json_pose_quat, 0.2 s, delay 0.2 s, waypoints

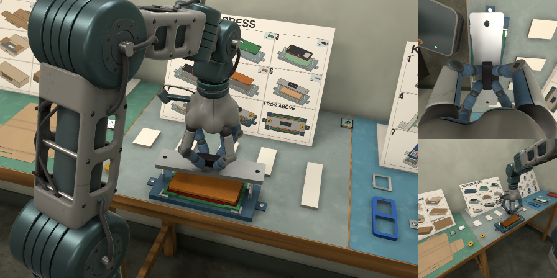R 575 76 107, 0 0 -100, 91 -40 0, 31, tips 0 -26 155, 24 0 154, 0 24 155, -25 0 155. Camera 21 -275 647, 67 43 -60, 55 -83 2
{"arm": {"position": [0.575, 0.076, 0.107], "rotation": [0.001, 0.838, 0.546, 0.001], "gripper": 0.031, "thumb": [0.000, -0.026, 0.155], "index": [0.024, 0.000, 0.154], "middle": [0.000, 0.024, 0.155], "ring": [-0.025, 0.000, 0.155]}}

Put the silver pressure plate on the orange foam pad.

{"arm": {"position": [0.570, 0.083, 0.099], "rotation": [0.002, 0.857, 0.516, 0.000], "gripper": 0.016, "thumb": [0.000, -0.015, 0.150], "index": [0.003, 0.000, 0.143], "middle": [-0.001, 0.002, 0.143], "ring": [-0.002, 0.000, 0.142]}}
